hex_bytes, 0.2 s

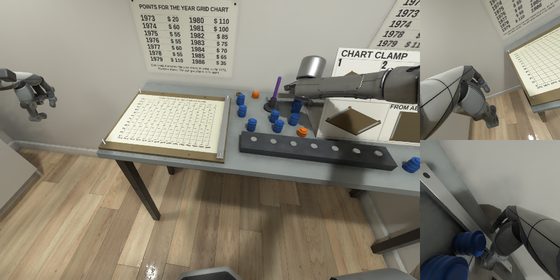R 442 484 695, 47 88 -6, 14 0 99, 30, tips 13 14 131, 18 73 124, 7 47 77, -11 44 69. L -463 333 416, 0 100 0, 11 0 -99, 21, tips 15 -25 122, 17 -77 124, 6 -47 80, -11 -44 71. Base. Camera 1276, 0 74 68, 100 0 0

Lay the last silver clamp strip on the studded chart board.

7F18047F580080080085F7FA7F58037FA81F7FA80080080F8008008008057FD7FF800800800CC0800800800800800800800800800800800800800800800
